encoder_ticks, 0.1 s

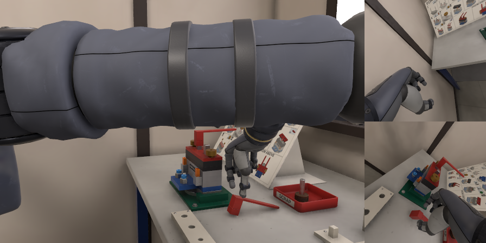R joints 97 65 -106 106 101 -44 -18, 522 -244 64, 0 0 -100, 61 79 0, 22, tips 15 21 124, 15 73 125, 7 43 74, -10 41 66, -22 39 59. L joints 46 66 -23 117 65 -88 29, 510 341 173, 0 0 -100, -100 9 0, 24, tips 15 -20 124, 15 -74 126, 6 -43 74, -10 -40 66, -22 -39 59. Torso joints 580. Base. Camera -73 -542 308, 79 60 -15, 60 -80 0
3152,2792,841,3252,3197,1546,1848,22,15,21,124,15,73,125,7,43,74,-10,41,66,-22,39,59,2572,2794,1786,3374,2793,1046,2379,24,15,-20,124,15,-74,126,6,-43,74,-10,-40,66,-22,-39,59,580,0,0,2048

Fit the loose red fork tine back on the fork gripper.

3158,2790,817,3251,3198,1565,1844,22,15,21,124,15,72,125,6,43,73,-10,41,66,-21,39,60,2570,2794,1786,3374,2792,1048,2379,24,15,-20,124,15,-74,126,6,-43,75,-10,-40,65,-21,-39,59,581,0,0,2048
